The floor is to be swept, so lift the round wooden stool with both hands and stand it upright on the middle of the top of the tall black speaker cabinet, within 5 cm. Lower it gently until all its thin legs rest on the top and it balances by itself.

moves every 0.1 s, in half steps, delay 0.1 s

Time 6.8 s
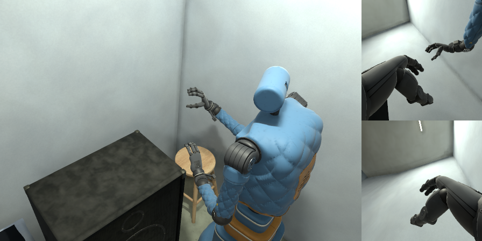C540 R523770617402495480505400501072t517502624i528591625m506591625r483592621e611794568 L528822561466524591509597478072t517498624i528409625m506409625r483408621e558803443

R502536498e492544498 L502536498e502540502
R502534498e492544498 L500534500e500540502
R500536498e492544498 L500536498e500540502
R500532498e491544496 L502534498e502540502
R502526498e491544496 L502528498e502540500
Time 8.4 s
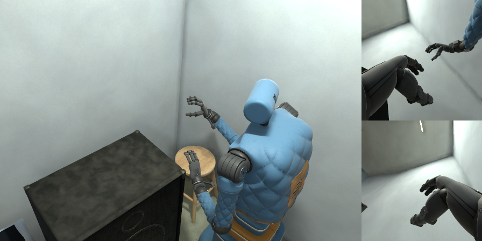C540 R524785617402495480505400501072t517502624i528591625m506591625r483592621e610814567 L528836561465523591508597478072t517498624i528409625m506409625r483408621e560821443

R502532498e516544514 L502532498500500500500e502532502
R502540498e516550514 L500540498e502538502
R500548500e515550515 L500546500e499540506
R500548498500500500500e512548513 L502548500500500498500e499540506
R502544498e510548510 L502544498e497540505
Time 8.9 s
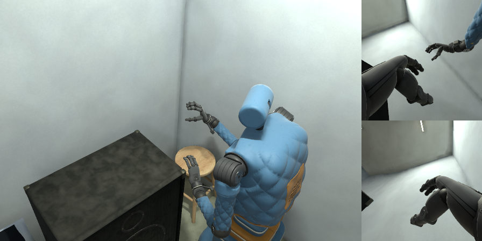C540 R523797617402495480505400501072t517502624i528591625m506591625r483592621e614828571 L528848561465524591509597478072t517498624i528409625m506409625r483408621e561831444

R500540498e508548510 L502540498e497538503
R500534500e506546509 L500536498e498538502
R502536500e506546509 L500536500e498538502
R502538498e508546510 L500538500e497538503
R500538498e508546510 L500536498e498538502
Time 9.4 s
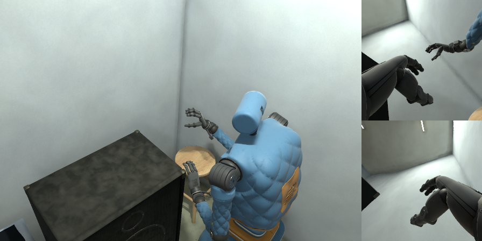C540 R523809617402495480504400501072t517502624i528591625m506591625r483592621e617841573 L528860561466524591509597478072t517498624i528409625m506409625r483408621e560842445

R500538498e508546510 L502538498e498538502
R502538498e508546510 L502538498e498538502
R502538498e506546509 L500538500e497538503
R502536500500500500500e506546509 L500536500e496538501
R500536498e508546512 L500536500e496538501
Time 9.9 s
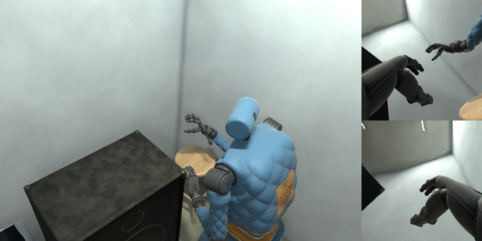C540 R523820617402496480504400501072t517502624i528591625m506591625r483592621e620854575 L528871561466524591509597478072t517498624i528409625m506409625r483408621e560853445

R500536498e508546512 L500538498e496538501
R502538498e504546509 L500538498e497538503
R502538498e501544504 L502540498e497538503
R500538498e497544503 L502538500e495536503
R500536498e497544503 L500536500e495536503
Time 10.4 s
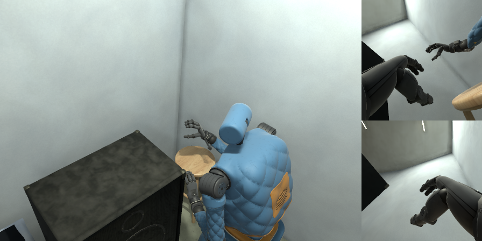C540 R524831617402496480504400501072t517502624i528591625m506591625r483592621e621867577 L528883561466524591509597478072t517498624i528409625m506409625r483408621e559863445

R500534498e497544503 L500536498e497536503
R502534498e498544502 L502536498e497536503
R502536498e498544502 L502536500e495536503
R502532498e497544503 L500532500e495536503
R502524498e499542506 L500526500e498534500
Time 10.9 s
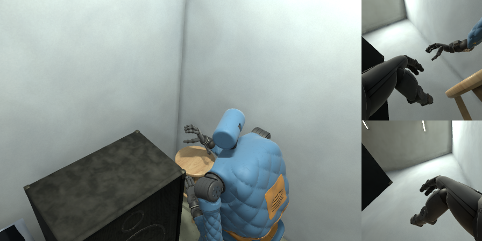C540 R524842617402496480504400502072t517502624i528591625m506591625r483592621e622880577 L528894561466524591509597478072t517498624i528409625m506409625r483408621e558873445

R502514498502500502500e497532505 L500518498500500502500e498526500
R500504498e495516503 L500508498e500514502
hold
R502498498 L502498500502500500500
hold
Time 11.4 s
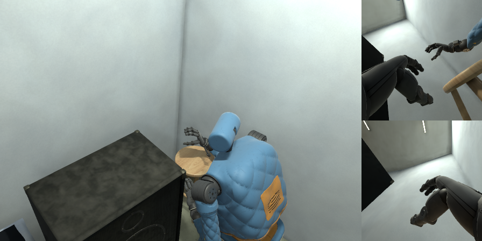C540 R524845617402495480505400501072t517502624i528591625m506591625r483592621e622884578 L528897561465524591508597478072t517498624i528409625m506409625r483408621e558876445

hold
hold
L500508518502498500500
L500516539506496501500
L503520552507496504500
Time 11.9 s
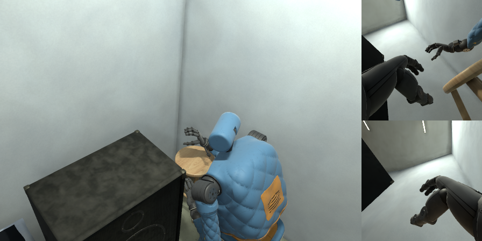C540 R524845617402495480505400501072t517502624i528591625m506591625r483592621e622884578 L528898564464522591508598480072t517498624i528409625m506409625r483408621e559878451

L506522560507498504500e487522573
R500498498 L507520565505498503500e478520575
L507516563503496503500e475516570
L507512555502498500500e476512562
L505508546502500500500e485506552
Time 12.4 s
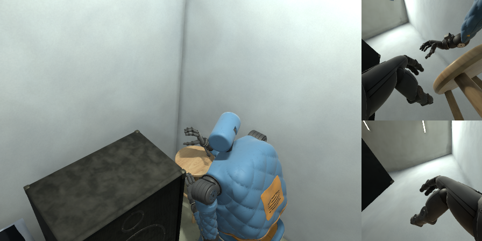C540 R524845617402495480505400501072t517502624i528591625m506591625r483592621e622884578 L530904581461515591506599486072t517498624i528409625m506409625r483408621e554883470

L505504526e493502531
L503500507
hold
hold
hold
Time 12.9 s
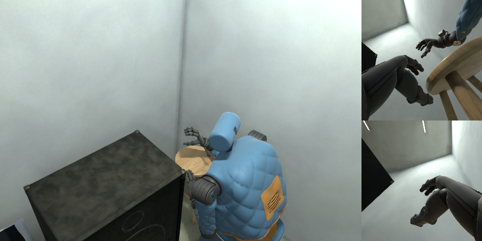C540 R524845617402495480505400501072t517502624i528591625m506591625r483592621e622884577 L531905586461515591506599486072t517498624i528409625m506409625r483408621e553883474

hold
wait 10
L499500512e486502516
L499502526e475504530
L501502535502500500500e473502541
L500502537e474500548
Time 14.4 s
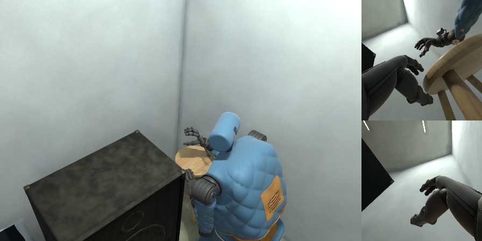C540 R524845617402495480505400501072t517502624i528591625m506591625r483592621e622884578 L530906591461514591506599487072t517498624i528409625m506409625r483408621e550884479

L501500535502500500500e474498546
L500500529502502500500e477498540
L499500522e483498533
L501498516e486498526
L500498508e493498515
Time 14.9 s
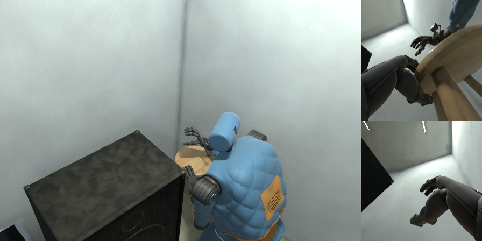C540 R524845617402495480505400501072t517502624i528591625m506591625r483592621e622884577 L531906599461513591505599489072t517498624i528409625m506409625r483408621e544883488

L500498502500500502500e496500507
hold
hold
Lt500499500i500501500m500503500r500503500
Lt500496500i500503500m500505500r500505500
Lm500505500r500505500
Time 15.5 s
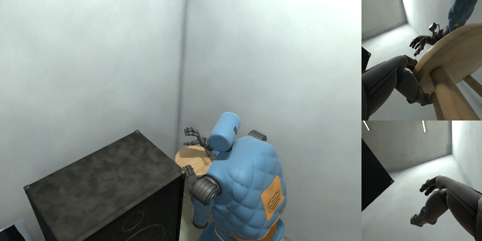C540 R524845617402495480505400501072t517502624i528591625m506591625r483592621e622884577 L530907599461512591505599488069t517497624i527411625m506411625r484411621e544883489

Lt500496500i500503500m500505500r500505500
Lt500497500i500503500m500505500r500505500
Lt500497500i500503500m500505500r500505500
Lt500497500i500504500m500505500r500505500
Lt500497500m500505500r500505500
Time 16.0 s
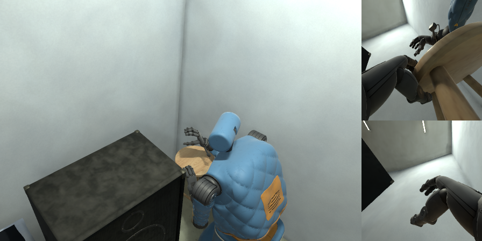C540 R524845617402495480505400501072t517502624i528591625m506591625r483592621e622884577 L530907599461512591505599488058t517491624i527415625m506419625r484419621e544883489

Lt500496500i500504500m500505500r500505500
Li500504500m500505500r500505500
Lt500496500i500504500m500505500r500505500
Lt499496500i500505500m500505500r500505500
Lt499496500i500505500m500505500r500505500
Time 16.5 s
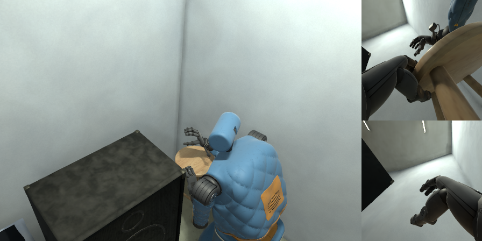C540 R524845617402495480505400501072t517502624i528591625m506591625r483592621e622884577 L530907599461512591505599488045t517486624i526422625m506427625r485427621e544883489

Lt500495500i499506500m500505500r500505500
Lt500495500i499506500m500501500r500505500
Lt500495500i499506500r500505500
Lt500494500i499506500r500500499
Lt500494500i499507500r500499500
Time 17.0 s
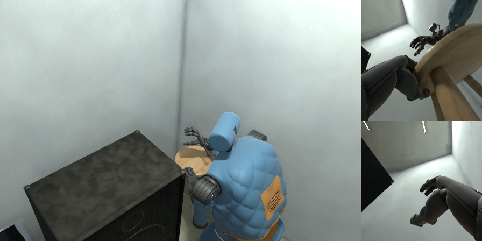C540 R524845617402495480505400501072t517502624i528591625m506591625r483592621e622884577 L530906599461512591504599489032t517479624i526430625m506429625r485431621e544883489

Lt500494500i500502500r500499500
Lt500494500i500501499
Lt501494498i499508498m500502499r500501500
Lt501484495i499515496m500506498r500503499
Lt503475491i498521494m500509497r500505499
Lt503472490i498521493
hold
Lr500504499
hold
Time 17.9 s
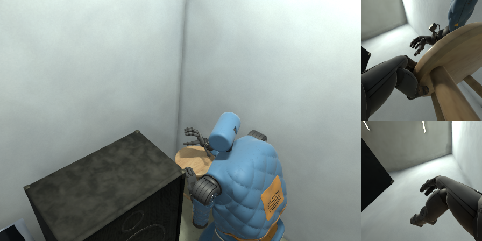C540 R524845617402495480505400501072t517502624i528591625m506591625r483592621e622884577 L530906599461512591504599489026t517473623i525432625m506431624r485431621e544883489

hold
L501490496
R502498498 L499482494e493502486
R507500495 L497474485e487504477
R514502493 L495466474504498501500i499518494e489506463
R521508490 L490466459504496501500e494506452
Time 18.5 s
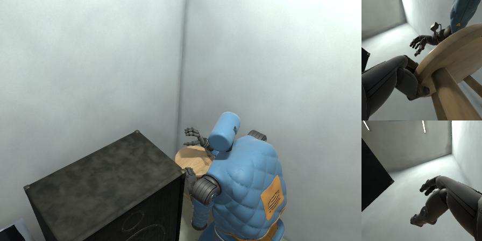C540 R525846616402495480505400501072t517502624i528591625m506591625r483592621e623884577 L530905597461514591505599487026t518479624i525437624m506436623r486435620e542884484

R525514489500498500500 L485468446504494501500r500502500
R529518488 L482470441506494501500
R529526490 L482472441506496501500i499512496r500502500
R527530489500498502500 L483472443506496501500t502464489r500502500
R525532489 L483472443506494501500
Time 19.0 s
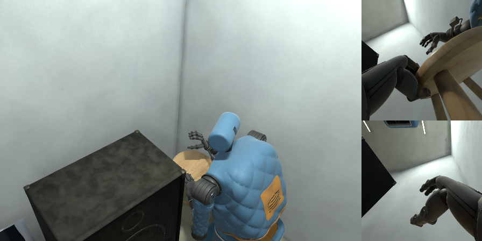C540 R533853614403494479506400501072t517502624i528591625m506591625r483592621e628884572 L526904582458514590506599487027t518482624i525440623m506438622r486437620e542884469

R524536491 L483474443r500502500
R524540491500498500500 L483466443504496501500
R522544490 L481466443504494501500r500502500
R521544490500498500500e510498502 L481470443
R518546494 L483476443504496501500r500502500
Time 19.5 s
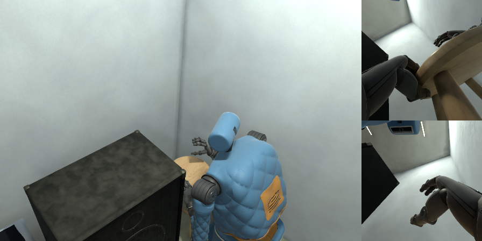C540 R539865611403494477506400502072t517502624i528591625m506591625r483592621e631884569 L521902567455514588506599488027t517483624i525441623m506438622r486440620e541882455

R518548494502498500500 L481476443504494501500
R516550493 L481480443r500502499
R511550494500498500500 L483480443502496500500
R509552496 L483478443502496500500
R507550497500498500500 L483482445502496500500
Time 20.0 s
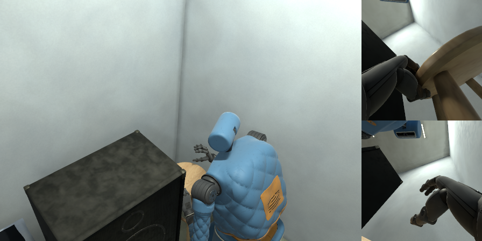C540 R542880610403493476507400502072t517502624i528591625m506591625r483592621e630884569 L516902552452513587507599488027t517484624i525442623m506438622r486440620e539877443

R502534498 L488494459502496500500
R502518498 L493506476
R502508500 L499508487
R500504500 L501508494
L504504499
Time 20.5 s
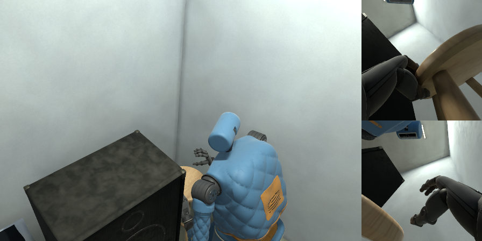C540 R543886610403493476507400502072t517502624i528591625m506591625r483592621e629884571 L514904545451512586506599490026t516482624i525440623m506438622r486439620e538876441

Lt504465490i499512496
Li499513495
hold
hold
hold
R502496500
R502496502
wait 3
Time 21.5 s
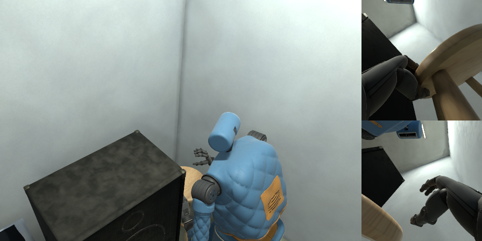C540 R543886610403493475506400502072t517502624i528591625m506591625r483592621e628884571 L514904545450512586506599490026t516481624i525440623m506438622r486439620e538876441

R506514501
R508534502
R506544499500498500500
R503550497e481500531
R496552491e475500531
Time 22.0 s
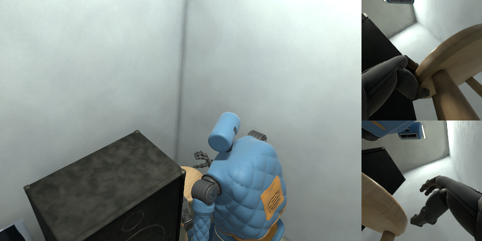C540 R544896610404493475507400502072t517502624i528591625m506591625r483592621e626884576 L514904545450512586506599490026t516481624i525440623m506438622r486439620e538876441

R487548485
R475536474
R468526467
R470514469
R474504476
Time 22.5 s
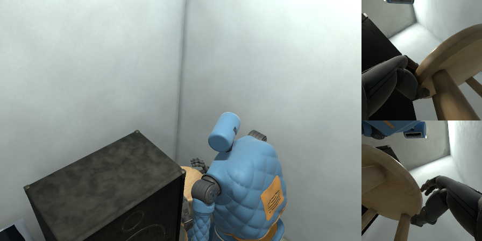C540 R537906604404493475507400502072t517502624i528591625m506591625r483592621e617884578 L514904545450512586506599490026t516481624i525440623m506438622r486439620e538876441

R481500482
R487498485
R494498491
hold
R500496500
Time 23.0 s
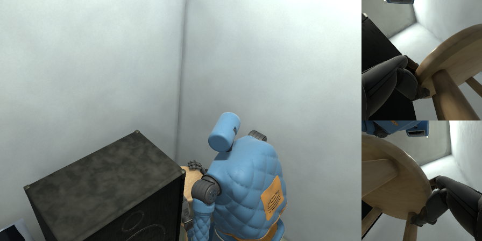C540 R533907600403494475506400502072t517502624i528591625m506591625r483592621e615884577 L514904545450512586506599490026t516481624i525440623m506438622r486439620e538876441

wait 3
Rt500505500i499494500m500495500r500495500
hold
Rt500505500i499494500m500495500r500495500
Rt500505500i499495500m500495500r500495500
Rt500505500i499495500m500495500r500495500
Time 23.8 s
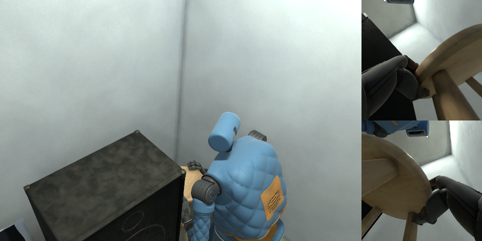C540 R533907600404494475506400502060t517508624i527583625m506585625r484586621e615884577 L514904545450512586506599490026t516481624i525440623m506438622r486439620e538876441

Rt500505500i500495500m500495500r500495500
Rt500504500i500495500m500495500r500495500
Rt500504500i500495500m500495500r500495500
Rt500504500i500495500m500495500r500495500
Rt500504500i500495500m500495500r500495500
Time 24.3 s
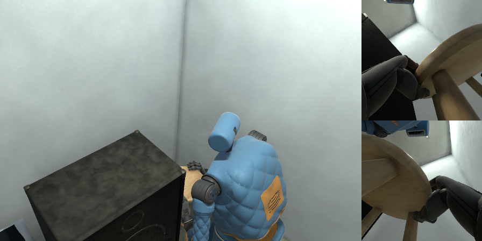C540 R533907600404494475506400502045t517515624i526575625m506577625r485578621e615884577 L514904545450512586506599490026t516481624i525440623m506438622r486439620e538876441

Rt500504500i500495500m500495500r500495500 Lt505466490
Rt500504500i500495500m500495500r500495500
Rt500504500i500495500m500495500r500495500
Rt499504500i500495500m500495500r500495500
Rt499504500i500501500m500495500r500495500
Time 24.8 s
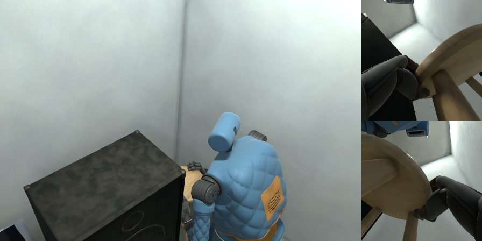C540 R533907600404493475506400502032t517521624i526569625m506570625r485570621e615884577 L514904545450512586506599490026t516481624i525440623m506438622r486439620e538876441

Rt500504500m500500499r500499500
Rt500505500m500501500
Rt500505500
Rt500502500
Rt501509498i499494499m500496499r500497499
Rt502520494i499488497m500493497r500495499
Rt503528490i499484495m500490496r500494498
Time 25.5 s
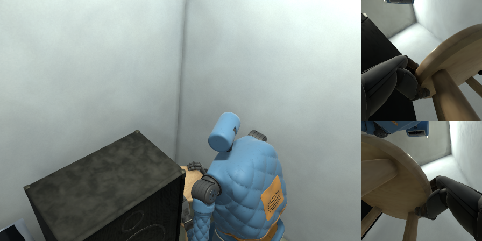C540 R533907600404494475506400502025t517527623i526569624m506569624r485569621e615884577 L514904545450512586506599490026t516481624i525440623m506438622r486439620e538876441

Ri499485496m500491497
Ri499485496m500490497
hold
Rr500495499
hold
R502492500 L505494503
R502484500 L505486503
R502472500500500502500 L505474503
R502460502t504529490i499488496m500493497 L505460503500500502500
R501442506m500496499 L505444507t503464489i499510496r500502500
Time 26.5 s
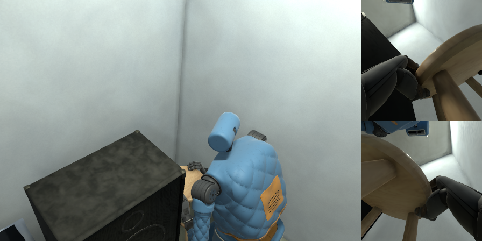C540 R534905601403495475505400502025t516522624i525564624m506565623r486566620e618884574 L514902545451513586506599489026t516482624i525441623m506438622r486439620e539875439

R499428512499500506500i499493498r500498500e521500486 L503434513
R500414518m500499499 L504420521500500500500
R502406529499500506500m500498499 L504408529498500502500r500504499
R501404535499500506500i499490497m500496499r500497500 L503402535497500503500t505464489
R498408540497500505500m500496499 L501402541497500503500i499511496
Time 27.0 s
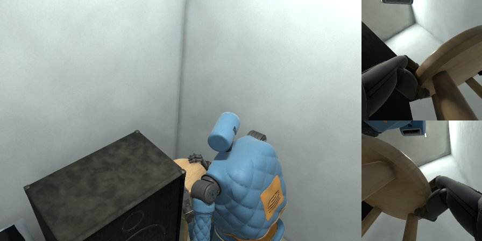C540 R534886607404493474507400503026t515522624i525564623m506565623r486565621e624884571 L514883551450513586505599488026t516482624i525440623m506438622r486439621e541873435

R495408542496500507500r500497499 L497400542497500503500
R491406541496500507500r500497499e490498529 L495400542497500503500
R487406540496500507500e487498532 L489400541
R481406539496500507500e478498534 L485402540498500502500
R474412533 L479406532
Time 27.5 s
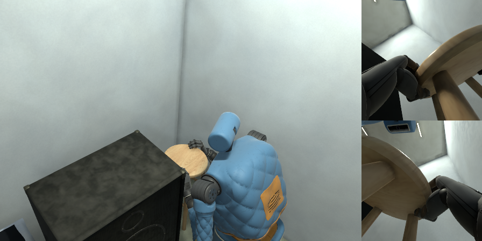C540 R532863619404489475510401506025t515521624i525563623m506564623r486564621e623884577 L512859564450514585502599485026t516482624i525440623m506438622r486439621e547877443

R473418523499500506500 L477414524500500502500
R472428515 L477428513
R474440507 L478442506
R483456503 L485458501
R492472498
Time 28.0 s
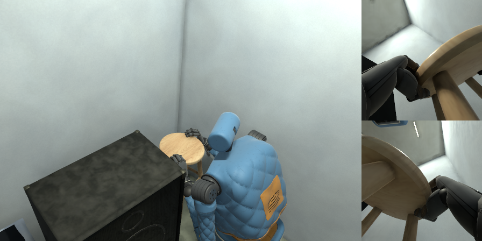C540 R525848624404488475511401507025t515521624i525563623m506564623r486564621e617883582 L505842569449514585500599484026t516482624i525440623m506438622r486439621e552880454

L502488498500500500500
hold
hold
R500486498 L503488497
R501480496 L503482497
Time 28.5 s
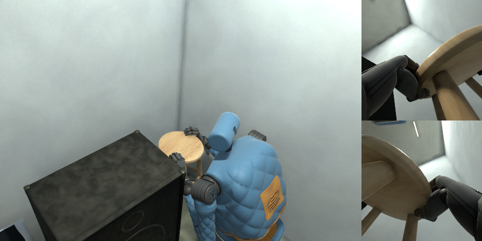C540 R524846624404487475511401507025t515521624i525563623m506564623r486564621e617883582 L505841569449514585500599484026t516482624i525440623m506438622r486439621e552880454

R501474496e481484494 L502476498t505464489e502490509
R503468497e476474489 L503468497e502480509
R503460497501500504500e477468491 L503462495t504464489r500503499e506476509
R501458496e479464493 L503460497500500500500e510474512
R500450498e481456494 L502454498e511468515
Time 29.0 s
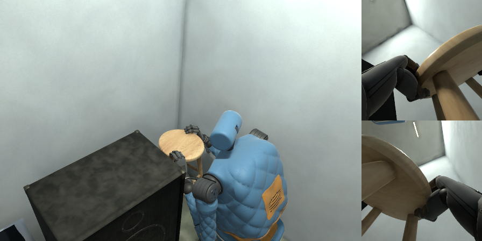C540 R525840624404487475512401506026t516521624i525563623m506564623r486563621e613877580 L505835569449513585500599485026t516482624i525440623m506438622r486439621e553875455

R501444496e483452494 L503446497e511464515
R501440496e482450496 L503442497500500500500e511464517
R501440496e482450496 L503442497e512464519
R500442498e486450497 L502446498e511464517
R500448498e488450499 L502450498e506464511
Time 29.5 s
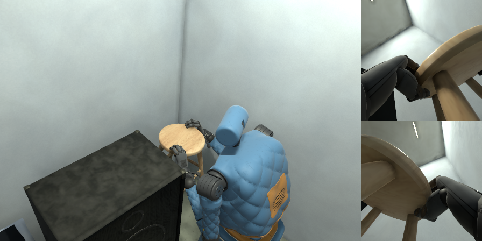C540 R525827624404486475512401506026t515521624i525563623m506564623r486564621e611863578 L505822569449513585500599485026t516482624i525440623m506438622r486439621e555865457

R501450496e488450499 L502450498e504464511
R501448496r500497499e490450500 L503448497e506462511
R501448496e490448500 L503450497e506462511
R501450496e491448502 L503454497e504462509
R501452496e491448502 L503452497e504462509
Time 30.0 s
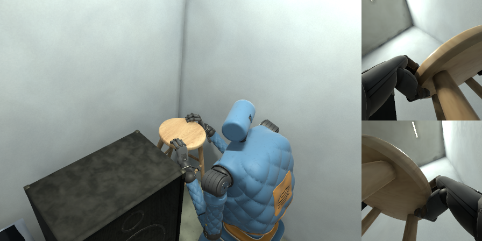C540 R525815624404486475512401506026t515521624i525562623m506564623r486564621e610850577 L505810569449513585500599485026t516482624i525440623m506438622r486439621e556854457

R501448496e489448502 L502448498e504462511
R501448496e491448502 L502448498e502462511
R501450496e491448502 L503452497e502460509
R501448496e491448502 L502452498e504460509
R501448496e491446504 L502452498e502460511
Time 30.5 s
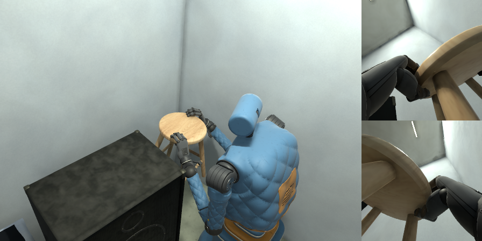C540 R524804624404486475512401507026t515521624i525562623m506564623r486564621e609836576 L505799569449513585500599485026t516482624i525440623m506438622r486439621e557843457

R503450497e491446504 L503452497e500460508
R501452496e493446505 L503454497e501460506
R501448496e493446505 L502448498e502460511
R501448496e493446505 L502448498e502460511
R501450496e493446505 L503452497e500460508
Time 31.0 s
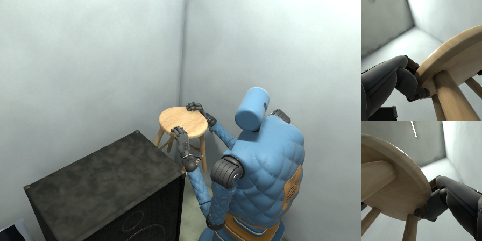C540 R525792624404486475512401506026t515521624i525562623m506564623r486564621e609822576 L505788569449513585500599485026t516482624i525440623m506438622r486439621e557831458

R501452496e493446505 L503454497e501460506
R501450496e493446505 L501450496e502458509
R501450496e493444505 L500450498e500458508
R503448497e493444505 L503448497e500458508
R503450497e493446505 L503452497e499458506
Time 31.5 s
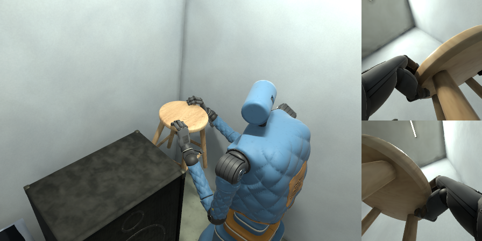C540 R524782624404486475512401506026t515521624i525562623m506564623r486563620e608808576 L505777569449513585500599485026t516482624i525440623m506438622r486439621e557820457

R501448496e493446505 L503450497e500458508
R501448496e494446507 L502450498e500458508
R501448496e494444507 L502448498e500458508
R503450497e494444507 L503452497e498458508
R501452496e494446507 L503452497e499458506
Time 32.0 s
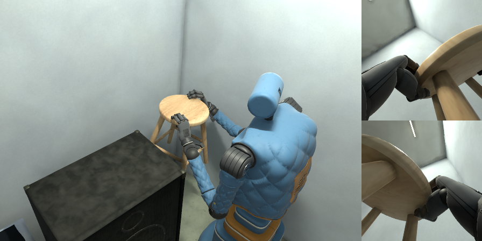C540 R524770624404486475512401506026t515521624i525562623m506564623r486563620e608794576 L505765569449513585500599485026t516482624i525440623m506438622r486439621e557808458

R501452496e494446507 L503454497e499458506
R503450497e494446507 L503452497e498458508
R503450497e493446505 L503450497e498458508
R501452496e492446507 L503452497e498458508
R501452496e494446507 L503452497e498458508
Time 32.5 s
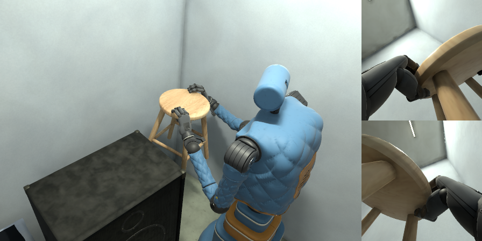C540 R524760625404486475512401507026t515521624i525562623m506564623r486563620e608780576 L505754569449513585500599485026t516482624i525440623m506438622r486439621e558796457

R503450497e494446507 L502452498498500500500e498458508
R503450497e494446507 L502450498e498458508
R501454496e494446507 L503454497e499458506
R501460494e494446509 L503460497e498458502
R503466495e496448509 L503468497e496462501
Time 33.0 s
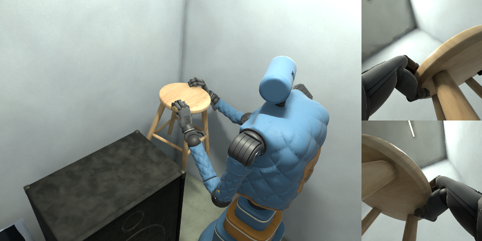C540 R524750625404486475512401507026t515521624i525562623m506564623r486563620e607767577 L505744569449513585500599485026t516482624i525440623m506438622r486439621e558785457

R503470497500500500500e494462509 L503474497e497472503
R501478496e494476509 L503480497e497486503
Re494488507 Le497494505
hold
R503486495500500502500
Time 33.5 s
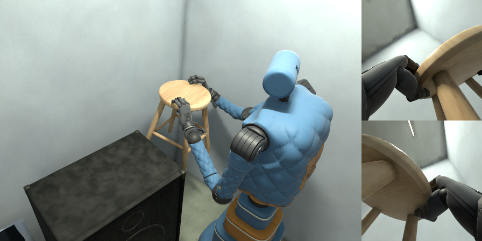C540 R524747625404487475512401507026t515521624i525562623m506564623r486563620e607762577 L505741569450514585500599484026t516482624i525440623m506438622r486439621e558781456

hold
hold
R502472500 L500472502
R499454504500502502500e502496511 L494454507500502500500
R496434507500504502500e507498514 L492434510500504500500
